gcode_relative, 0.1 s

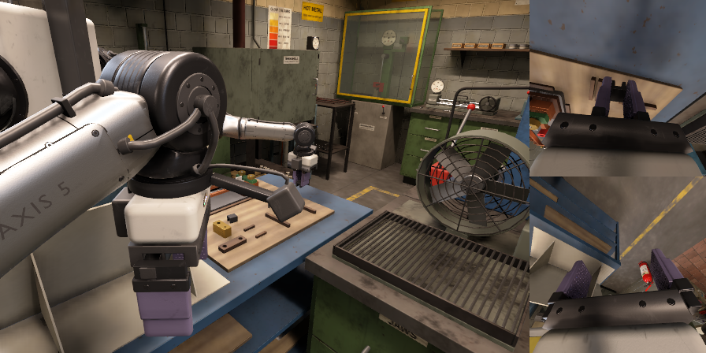R 346 -357 299, 0 0 -100, 0 -100 0, 94. L 605 454 72, 0 0 -100, 74 -68 0, 22. Base. Camera 411 -615 510, 5 93 -37, 100 -5 3

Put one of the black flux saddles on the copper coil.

T2 G91 G1 X-4.3 Y0.9 Z11.7 A0.0 B0.0 C0.0 S15.8
